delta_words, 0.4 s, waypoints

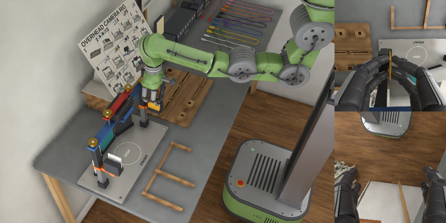R 677 1063 1388, 0 100 0, -96 0 26, 126, tips 18 -74 147, 18 74 147, -18 74 147, -18 -74 147. L -47 922 914, -1 100 -2, -46 -2 -89, 3, tips 18 9 147, 18 -9 147, -18 -9 147, -18 9 146. Base. Camera 1133, 0 73 68, 100 0 0

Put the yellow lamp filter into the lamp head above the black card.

R right 0m500500500r500500500 L up 27 near 10 ccw 1 open 20t500509500i500491500m500491500r500509500 B500500500
